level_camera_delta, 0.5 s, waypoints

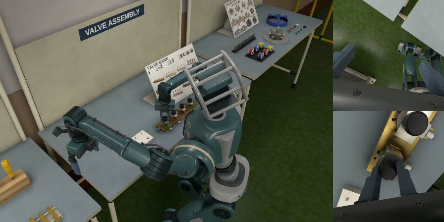R -10 1149 1252, 0 100 0, 100 0 -5, 27. L -294 851 699, 0 100 0, 38 0 92, 110. Base. Camera 2039, 0 66 75, 100 0 0

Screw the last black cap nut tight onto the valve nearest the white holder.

R500500500500460500511 L500500500 B500500500
